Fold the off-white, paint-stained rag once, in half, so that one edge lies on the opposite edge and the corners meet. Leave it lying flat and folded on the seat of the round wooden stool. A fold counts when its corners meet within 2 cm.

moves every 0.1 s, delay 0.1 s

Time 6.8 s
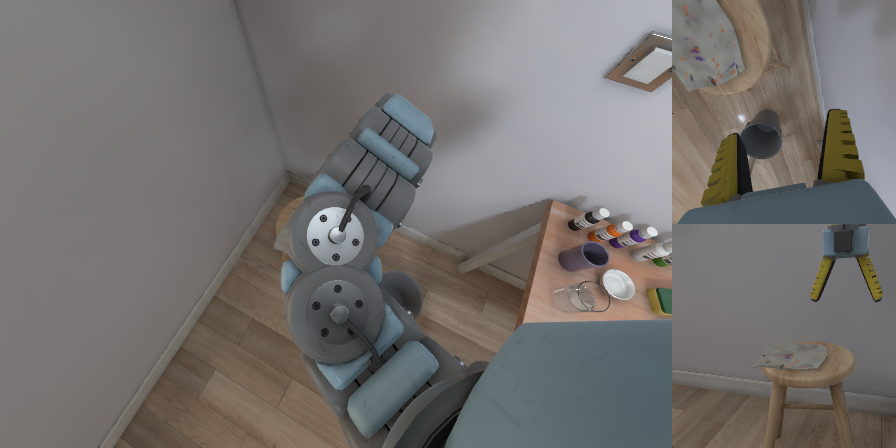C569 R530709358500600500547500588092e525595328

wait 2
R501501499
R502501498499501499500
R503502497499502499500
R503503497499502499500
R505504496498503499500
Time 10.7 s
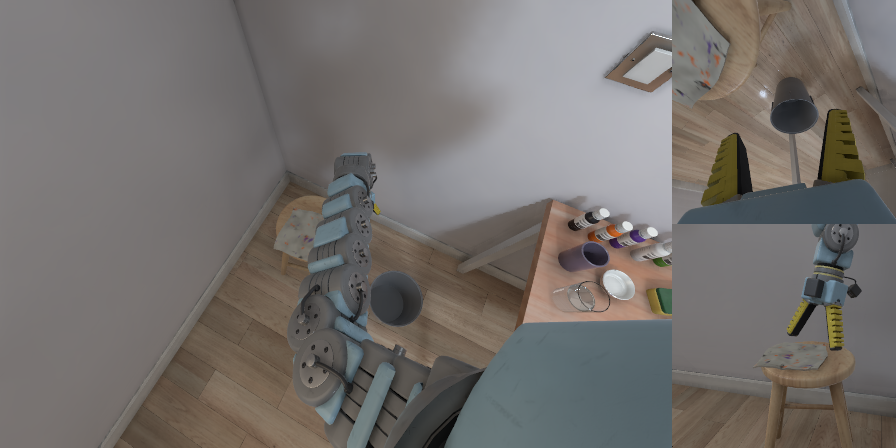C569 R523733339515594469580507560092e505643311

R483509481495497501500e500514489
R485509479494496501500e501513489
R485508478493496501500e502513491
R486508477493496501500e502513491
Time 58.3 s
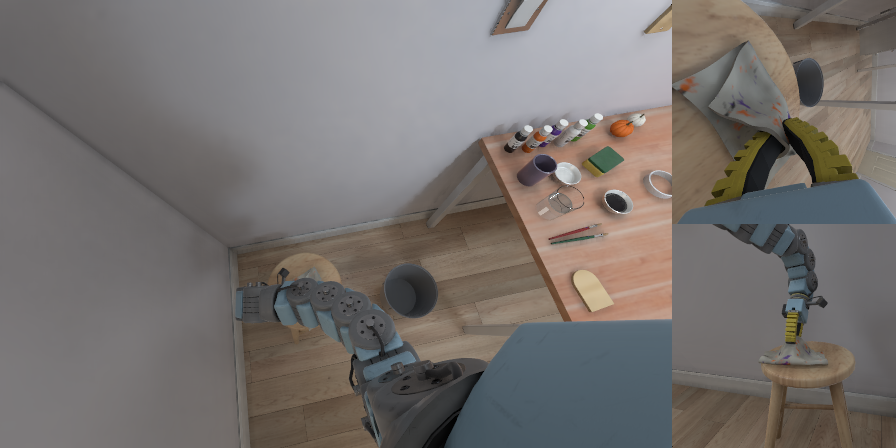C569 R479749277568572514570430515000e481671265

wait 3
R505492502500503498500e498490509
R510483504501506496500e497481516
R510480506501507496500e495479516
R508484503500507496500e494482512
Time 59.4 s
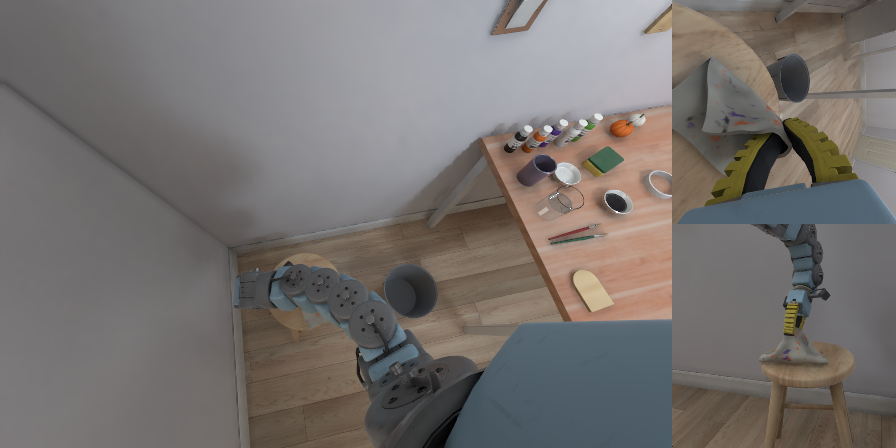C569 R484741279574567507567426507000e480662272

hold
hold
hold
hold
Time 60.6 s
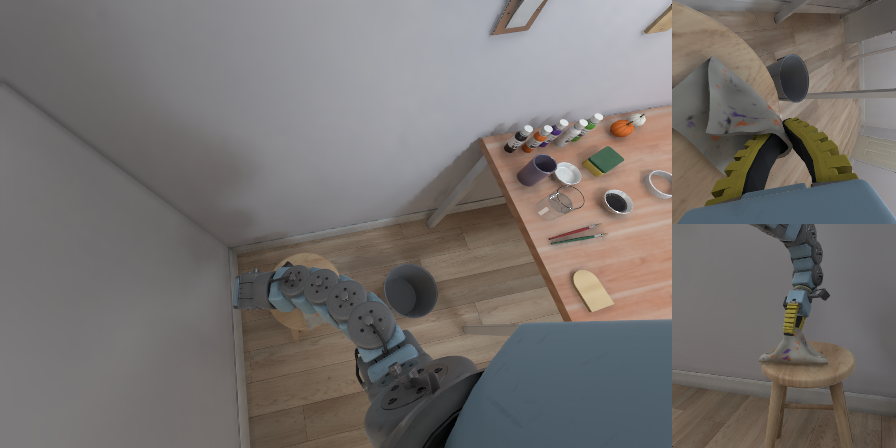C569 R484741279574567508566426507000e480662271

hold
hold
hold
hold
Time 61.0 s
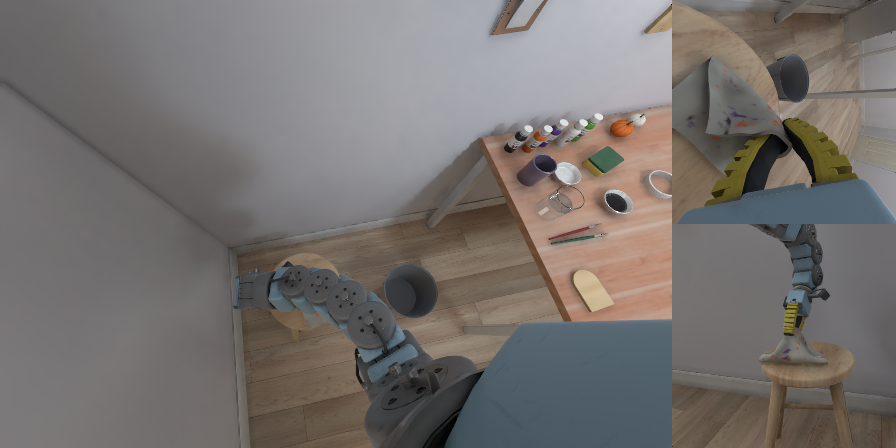C569 R484741279574567508566426507000e480662271

hold
hold
hold
hold
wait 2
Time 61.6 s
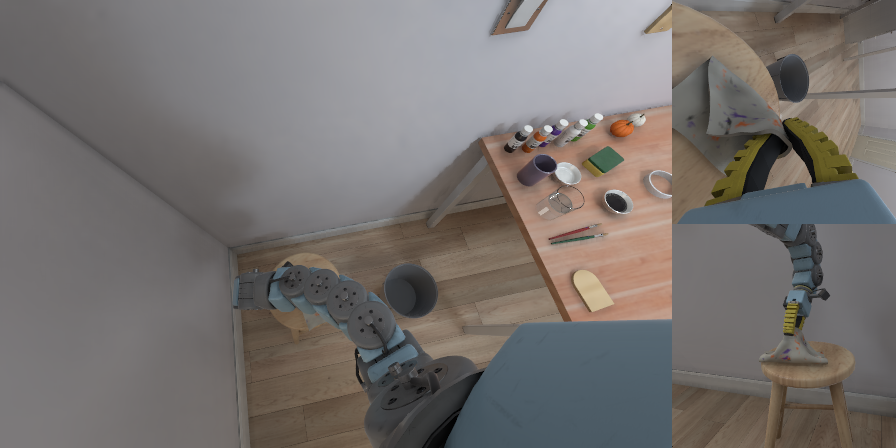C569 R484741279574567508566426507000e480662271

hold
hold
hold
hold
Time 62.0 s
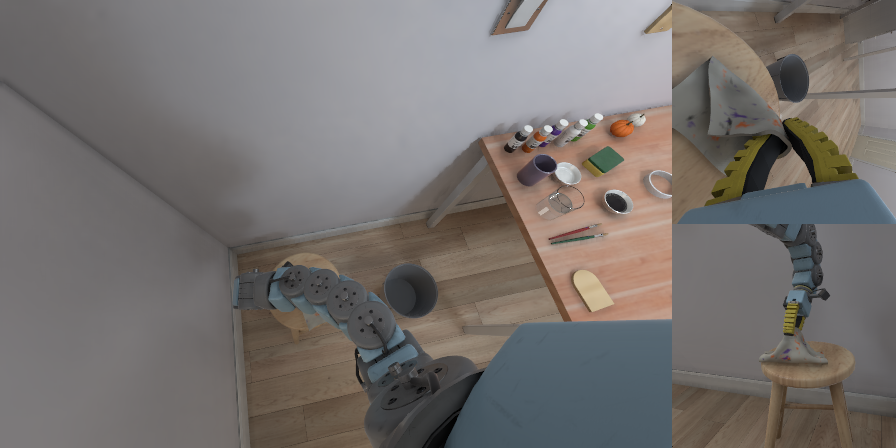C569 R484741279574567508566426507000e480662271

hold
hold
hold
hold
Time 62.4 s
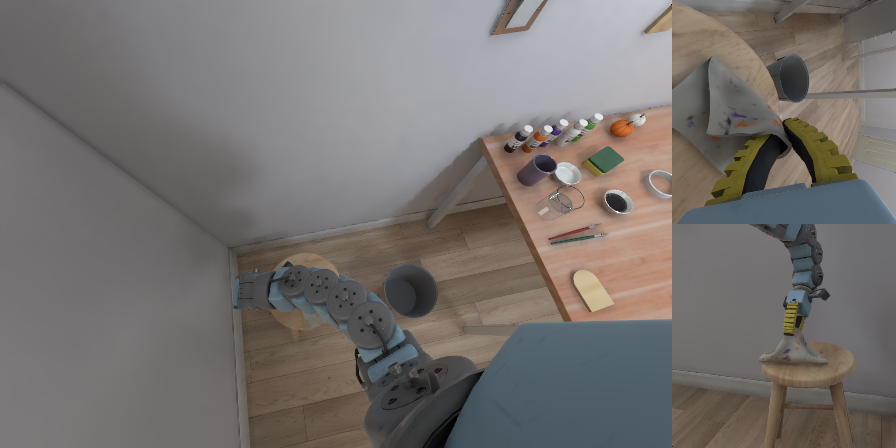C569 R484741279574567508566426507000e480662271

hold
hold
hold
hold
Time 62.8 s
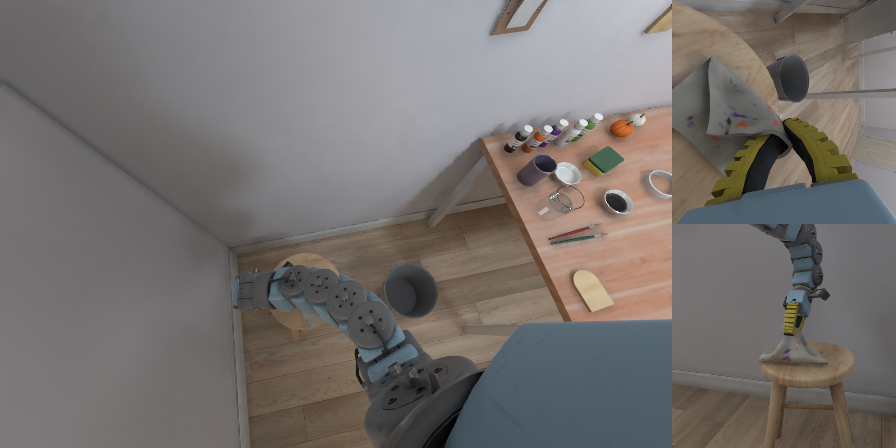C569 R484741279574567508566426507000e480662271

hold
hold
hold
hold
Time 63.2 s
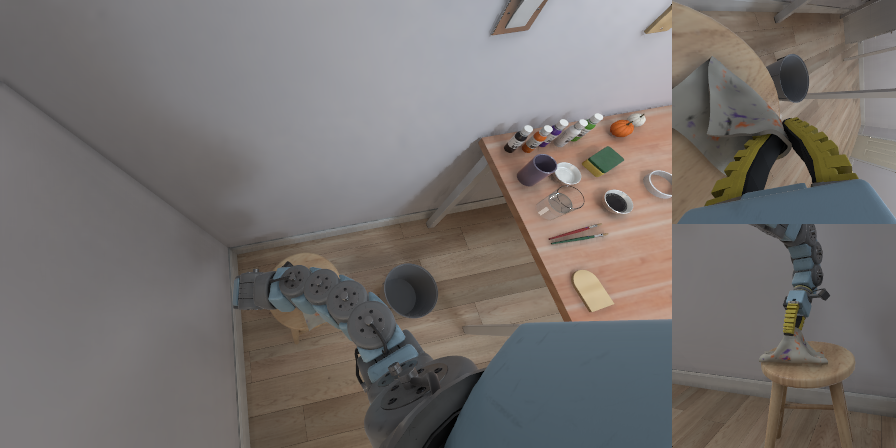C569 R484741279574567508566426507000e480662271

hold
hold
hold
hold
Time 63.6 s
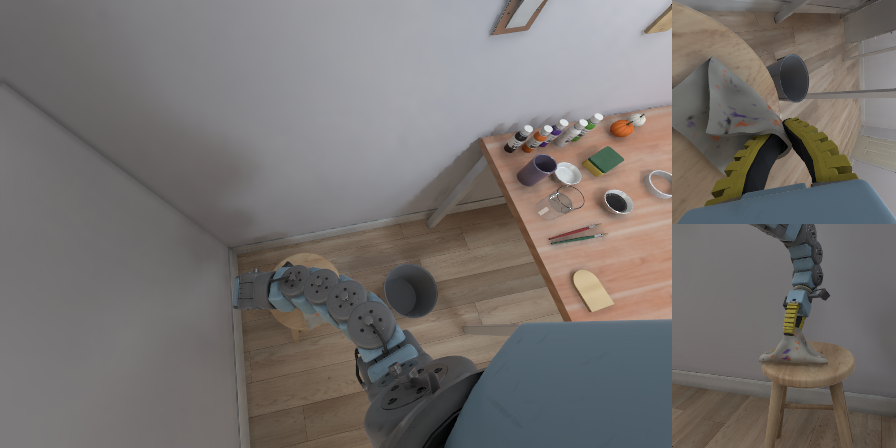C569 R484741279574567508566426507000e480662271

hold
hold
hold
hold
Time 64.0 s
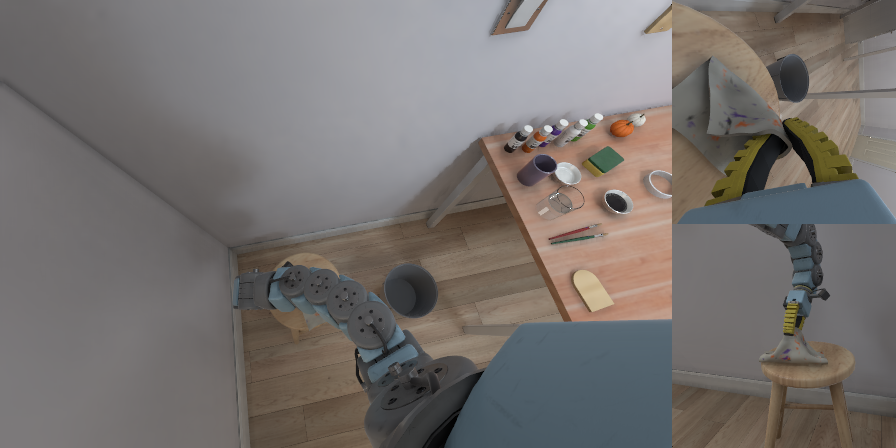C569 R484741279574567508566426507000e480662271

hold
hold
hold
hold
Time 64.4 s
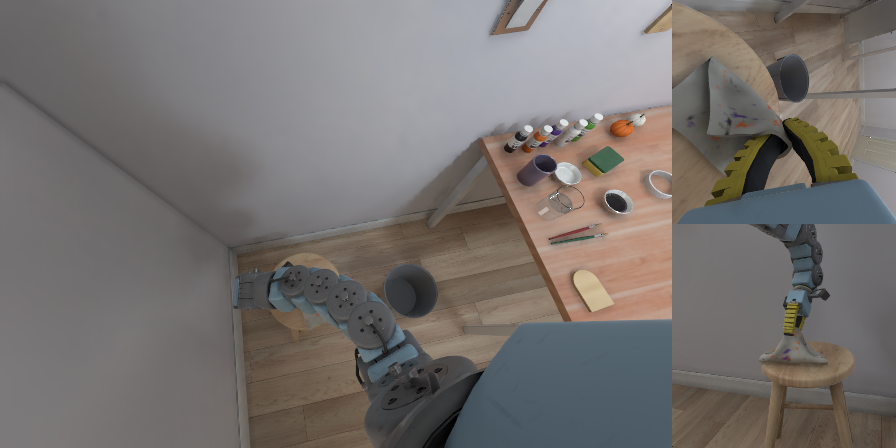C569 R484741279574567508566426507000e480662271

hold
hold
hold
hold
hold
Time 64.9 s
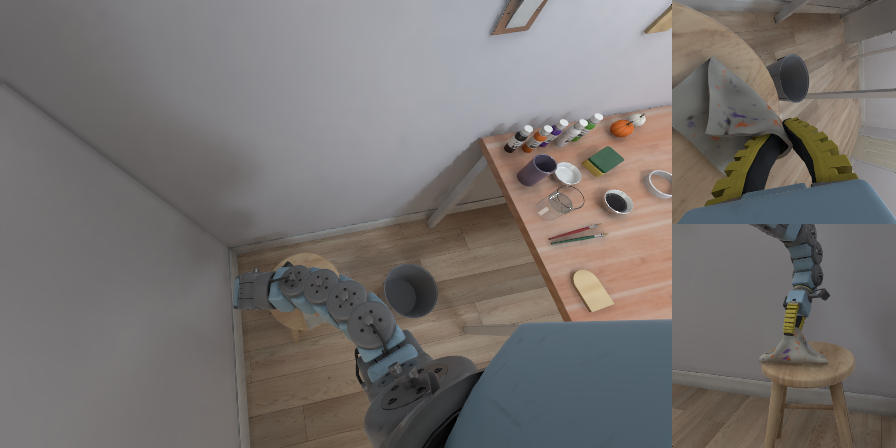C569 R484741279574567508566426507000e480662271

hold
hold
hold
hold
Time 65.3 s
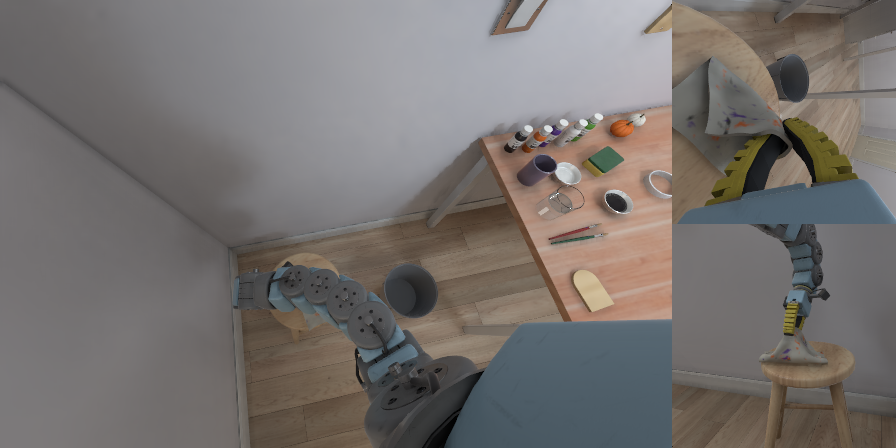C569 R484741279574567508566426507000e480662271

hold
hold
hold
hold
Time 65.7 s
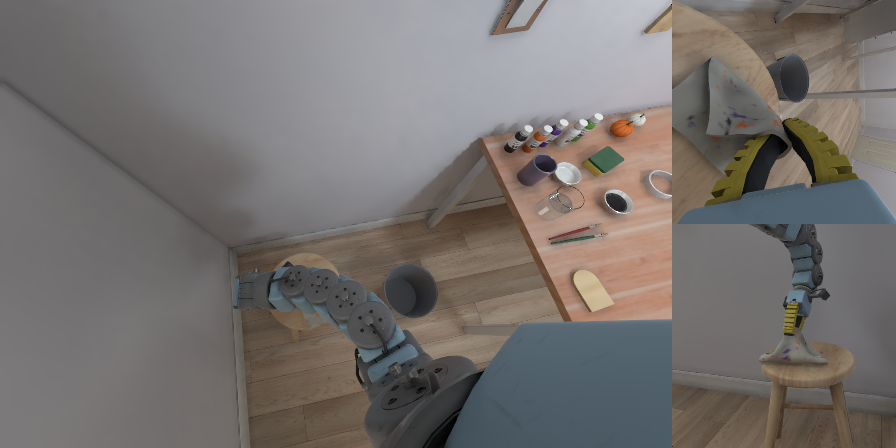C569 R484741279574567508566426507000e480662271

hold
hold
hold
hold
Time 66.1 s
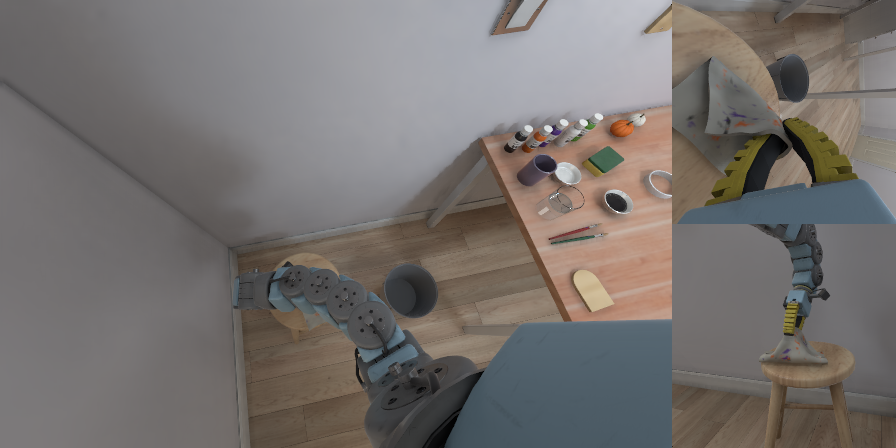C569 R484741279574567508566426507000e480662271

hold
hold
hold
hold
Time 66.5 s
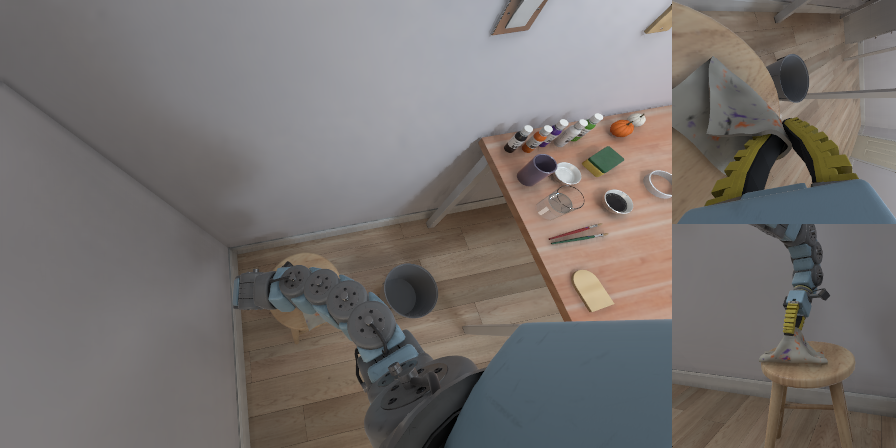C569 R484741279574567508566426507000e480662271

hold
hold
hold
hold
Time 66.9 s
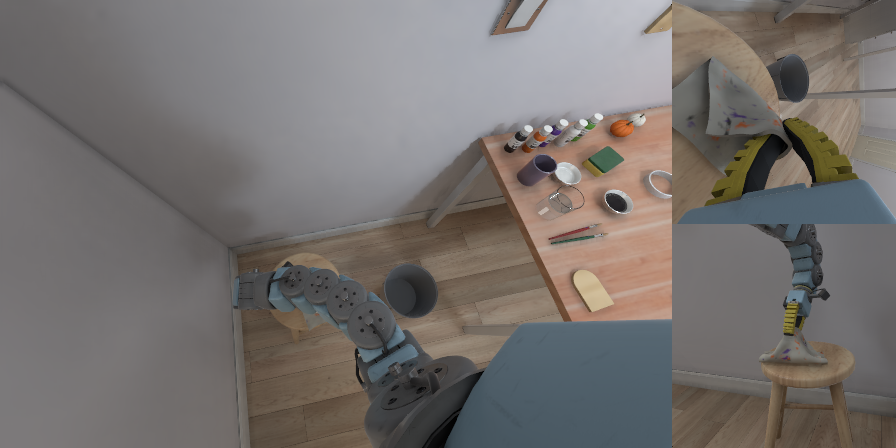C569 R484741279574567508566426507000e480662271

hold
hold
hold
hold
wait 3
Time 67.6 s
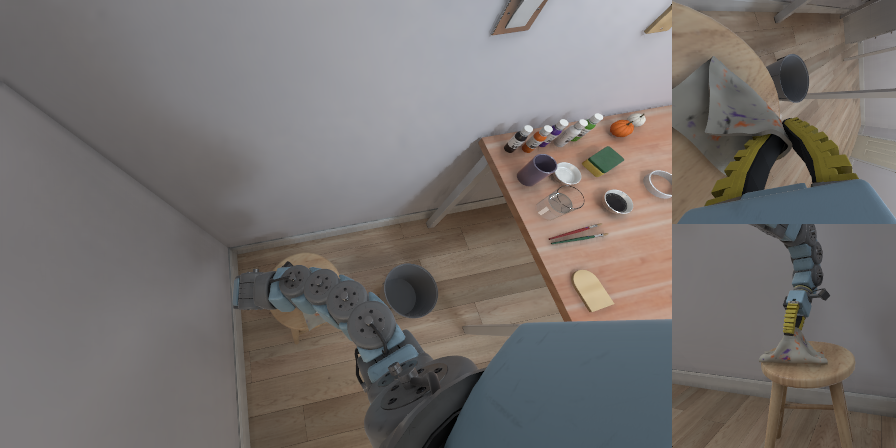C569 R484741279574567508566426507000e480662271

hold
hold
hold
hold
hold
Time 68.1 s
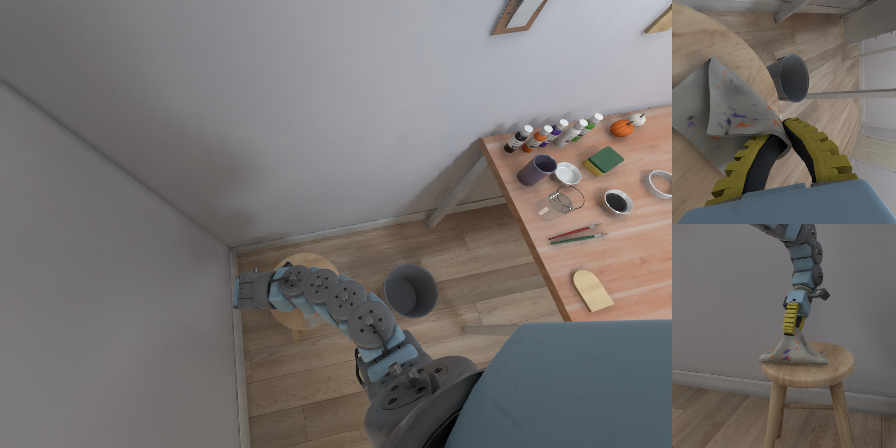C569 R484741279574567508566426507000e480662271

hold
hold
hold
hold
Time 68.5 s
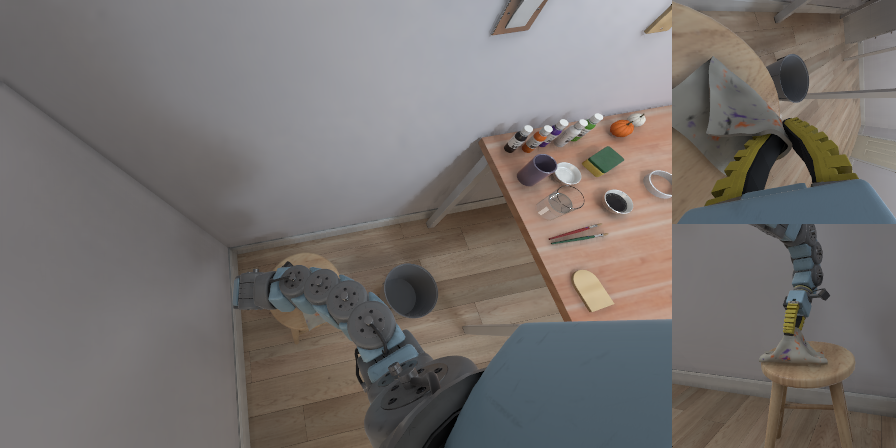C569 R484741279574567508566426507000e480662271

hold
hold
hold
hold
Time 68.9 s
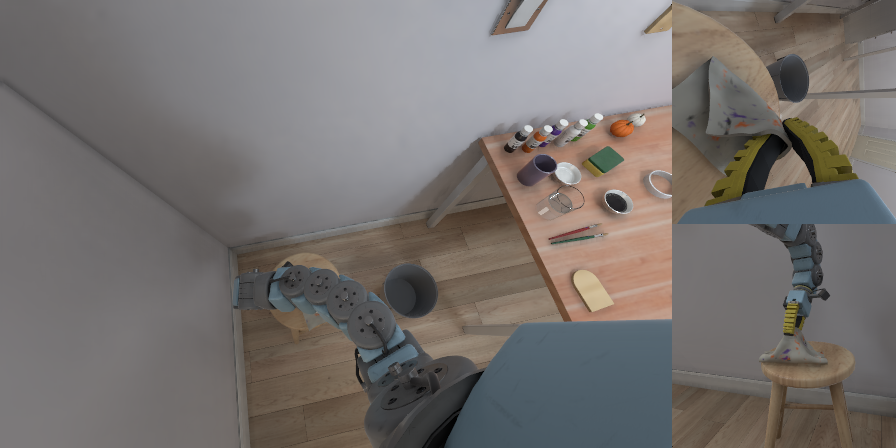C569 R484741279574567508566426507000e480662271

R504502502499497506500
R508504503498493512500
R514506504497492514500
R512507502496493515500e543491514
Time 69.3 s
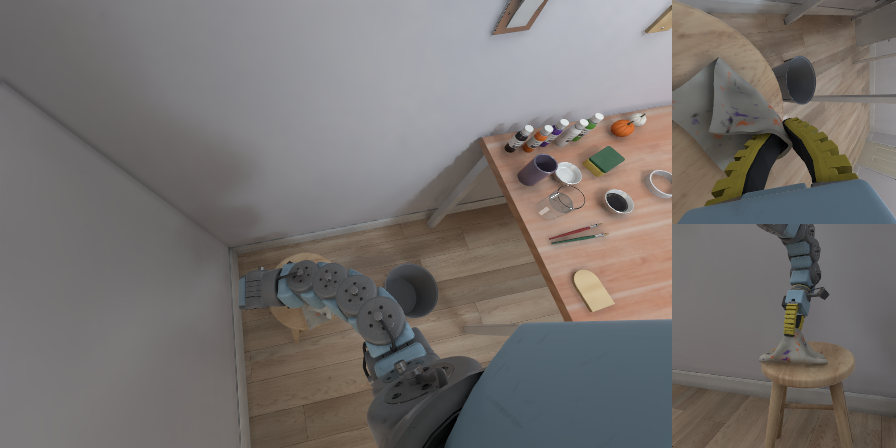C569 R486742279565575512574434513000e490658277

R510507501496493514500e544493509
R510508501496492514500e542494506
R509508502495492515500e544495504
R507508502495493515500e546498500
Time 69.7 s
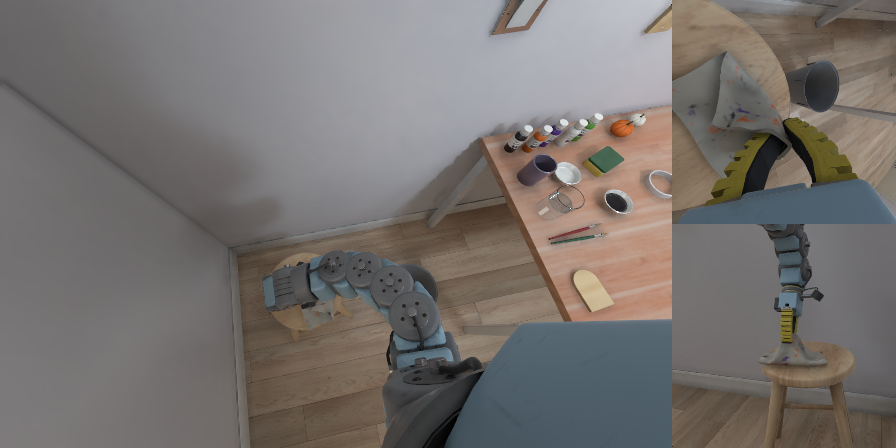C569 R490745280546587514584452526000e509656279

R507509500495493515500e546501496
R507510500494493515500e545501495
R506511501493492514500e542502494
R505511501493492514500e539501494
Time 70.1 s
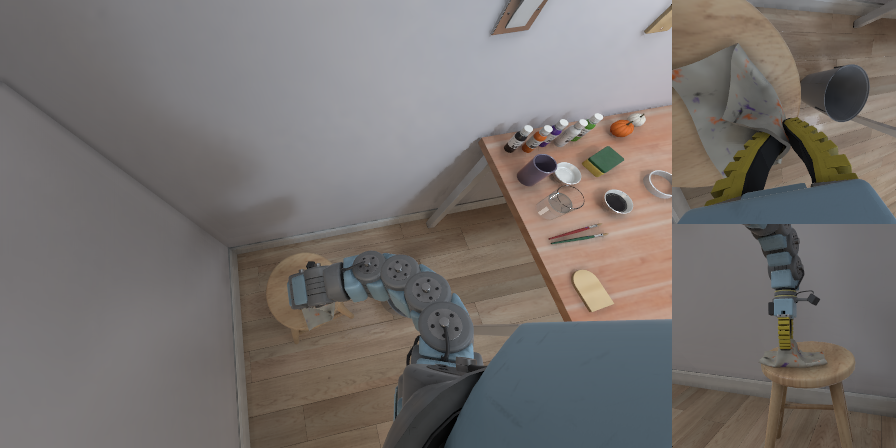C569 R493749280526596511588472538000e527657277

R504511500493492514500e537501493
R505512500493492514500e535504492
R505513500492492514500e532508492
R505512500493493512500e527508492
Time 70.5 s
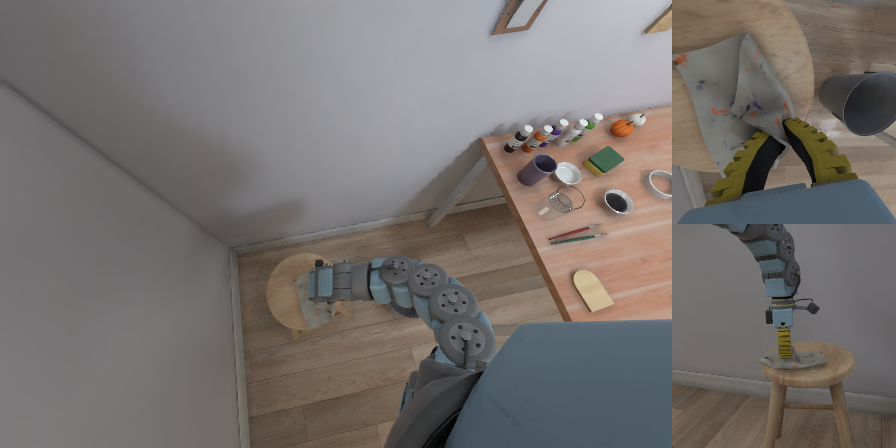C569 R494754280506600502586494551000e540659274

R502507501496496508500e517505494
R500502500499498504500
hold
hold
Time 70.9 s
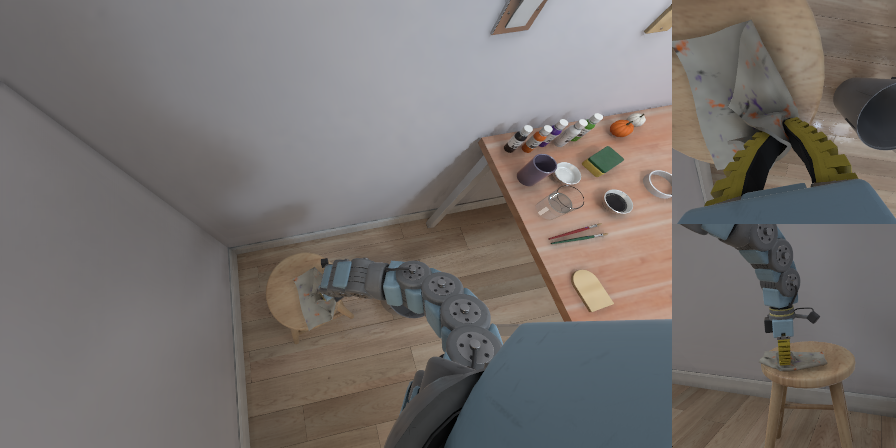C569 R495757280496600497583505556000e545660272

hold
hold
hold
hold
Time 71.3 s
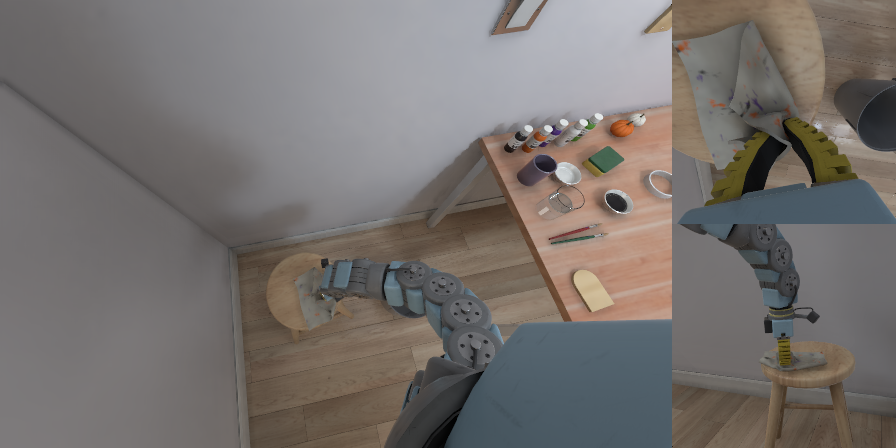C569 R495757280496600497583505556000e545660272

hold
hold
hold
hold
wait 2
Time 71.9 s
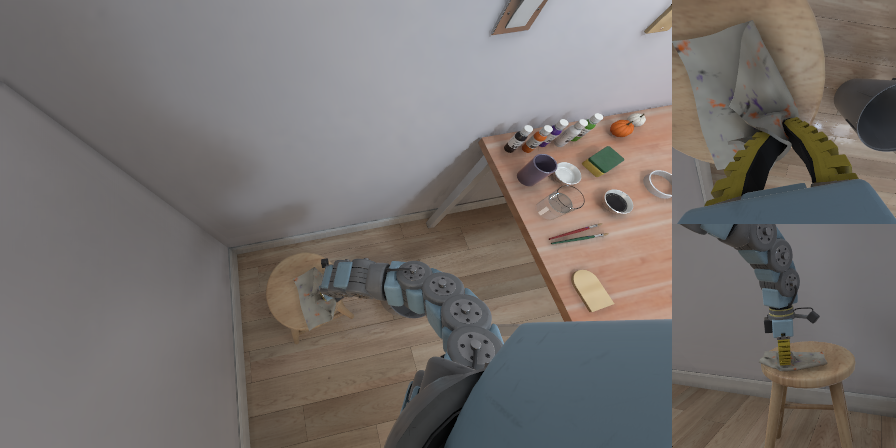C569 R495757280496600497583505556000e545660272

hold
hold
hold
hold
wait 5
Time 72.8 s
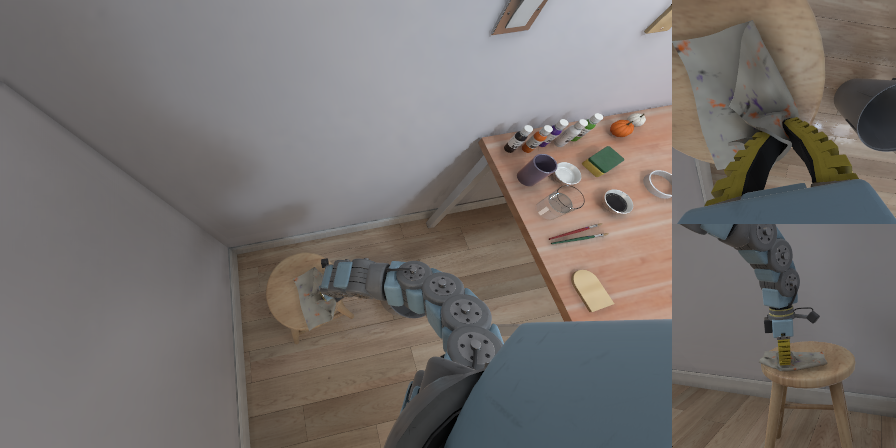C569 R495757280496600497583505556000e545660272

hold
hold
hold
hold
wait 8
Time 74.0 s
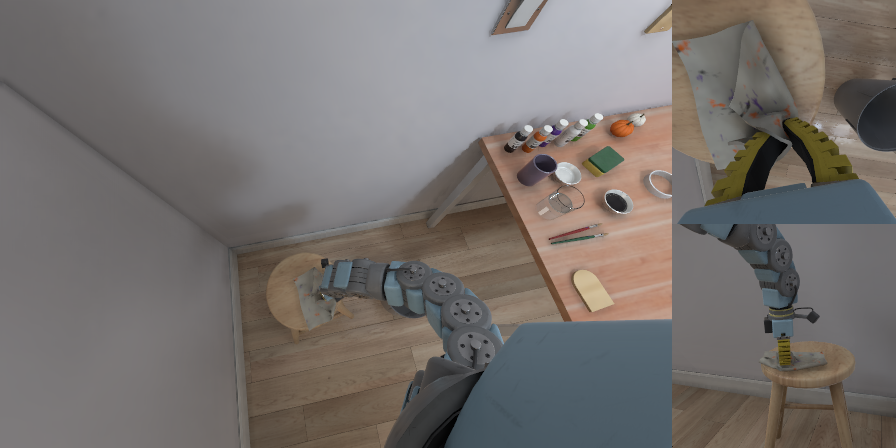C569 R495757280496600497583505556000e545660272

hold
hold
hold
hold
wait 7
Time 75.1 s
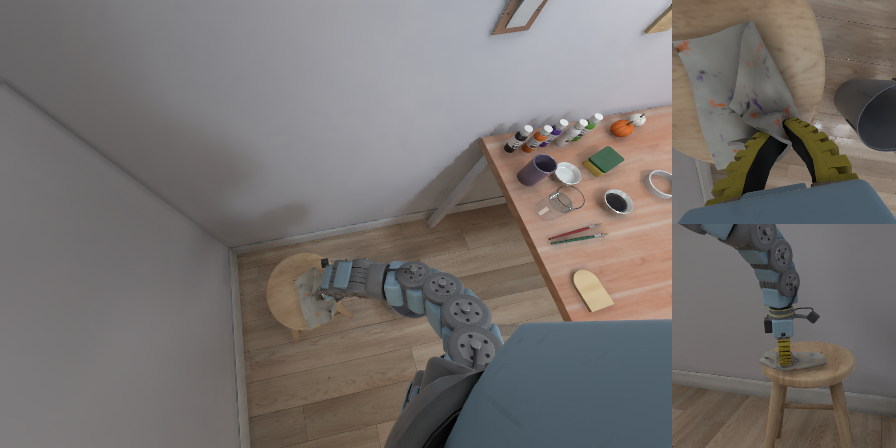C569 R495757280496600497583505556000e545660272

hold
hold
hold
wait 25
R500500500499501501500
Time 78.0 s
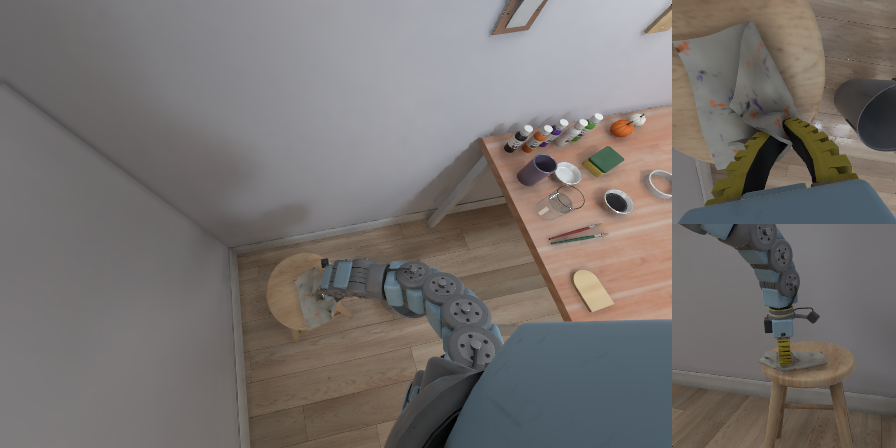C569 R495757280496600497583505556000e545660272

R503501500497505505500e512503494
R506501501495509509500e522507486
R508501500494510511500e525510481
R508501502494510512500e525510480
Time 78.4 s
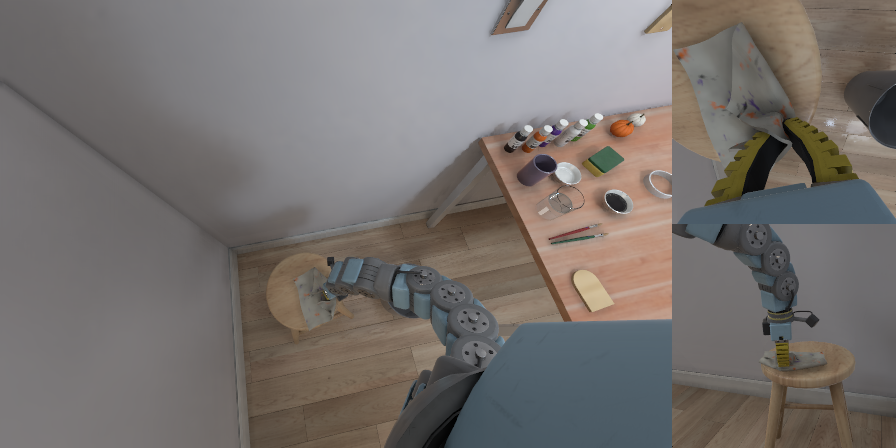C569 R497757280484598491587518546000e552663267

R508502502494509513500e524510479
R510502502494508514500e522512477
R509502501494506515500
R508501502494505515500
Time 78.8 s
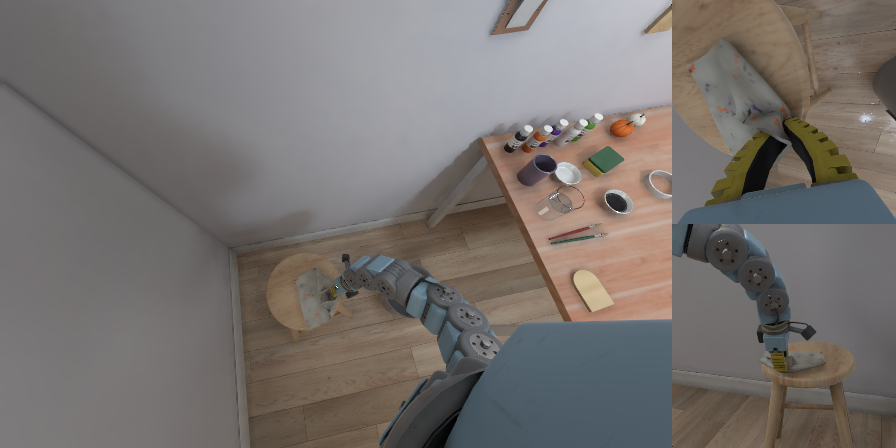C569 R501758281463592485586540533000e561668258

R510501504495504515500
R509501504495503515500
R511502503495503515500
R510503505496502515500
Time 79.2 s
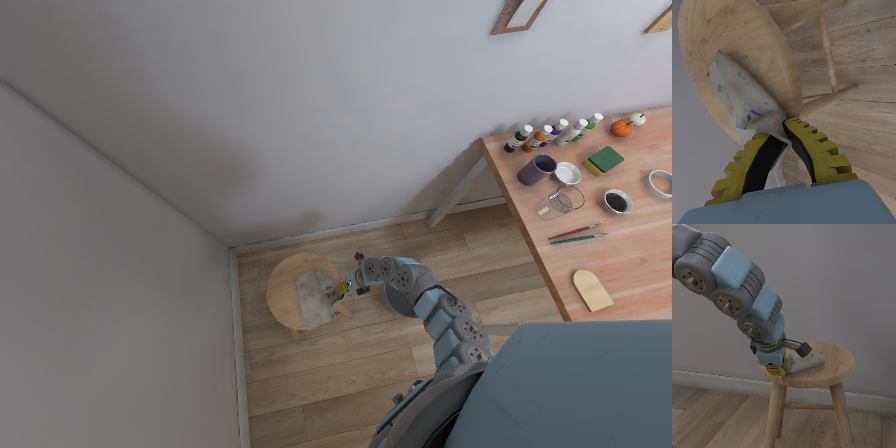C569 R505758283441579481575562524000e565674254

R510505508496502514500
R509508511496502512500
R506507509497501509500
hold
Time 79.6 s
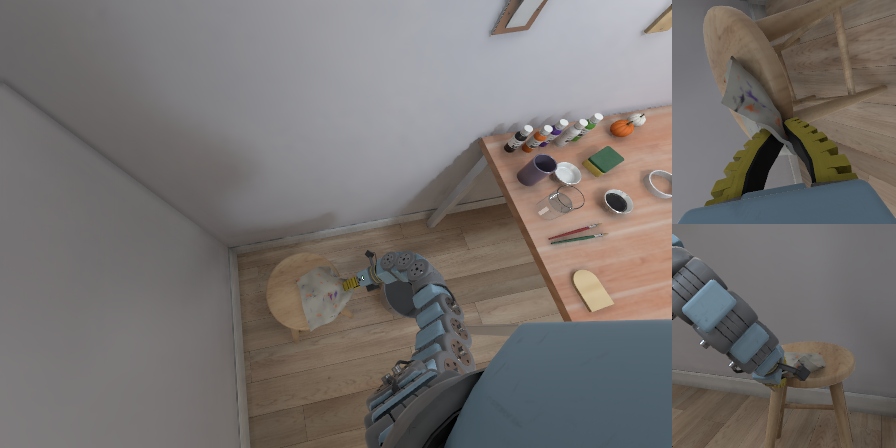C569 R509761286426564479561577518000e561680258

hold
hold
hold
hold
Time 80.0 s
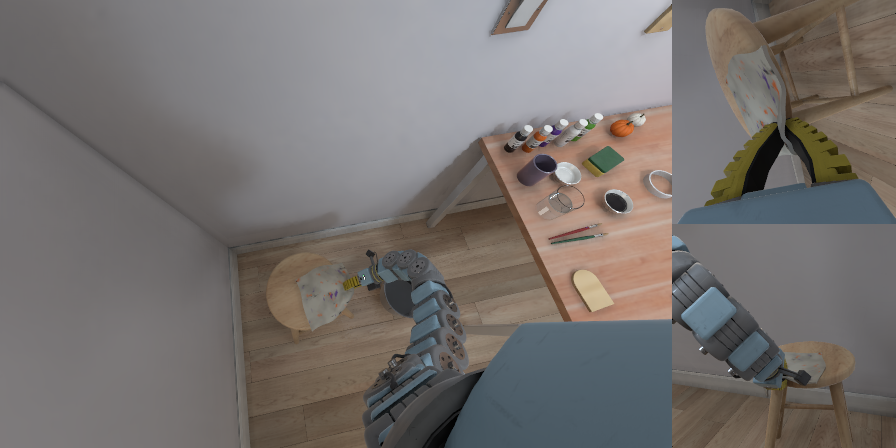C569 R509761286426564478562577518000e561680259

hold
hold
hold
hold
